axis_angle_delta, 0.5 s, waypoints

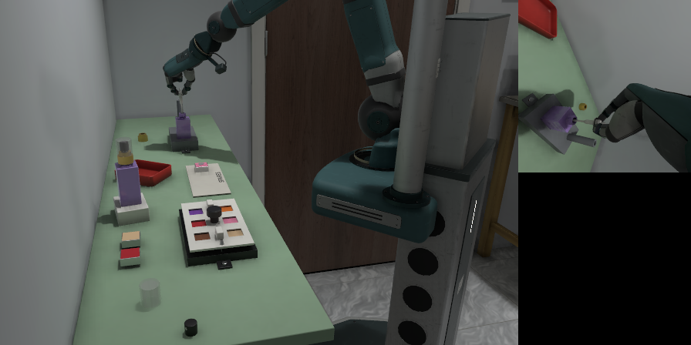R 633 64 966, 41 -40 -82, 70 71 0, 1, tips 16 34 124, 16 56 125, 7 45 63. Camera -290 989 1218, 54 -76 -36, -82 -57 0

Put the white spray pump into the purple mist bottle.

position: -0.1 -0.1 -4.9; rotation: 0.56 0.05 0.83 0.1; gripper: 0.0; thumb: 0.2 1.0 -0.3; index: 0.1 -0.9 -0.3; middle: 0.0 0.0 0.0
